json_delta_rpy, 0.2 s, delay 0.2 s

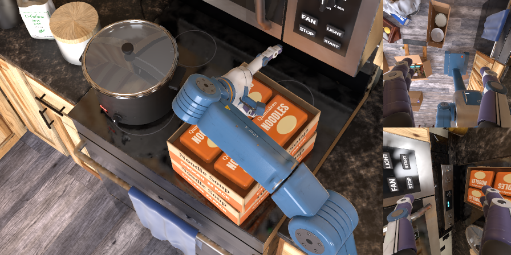R 489 -507 1456, -15 -79 -60, -1 61 -79, 126, tips 0 -75 146, 12 74 147, -12 74 147. L 551 226 1383, -1 0 -100, 0 -100 0, 126, tips 0 75 145, 12 -74 147, -12 -74 147. Camera 167 85 2458, 33 -36 -87, -81 -59 -7

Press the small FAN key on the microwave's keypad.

{"right": {"position": {"x": -6.6, "y": -23.8, "z": 8.9}}}
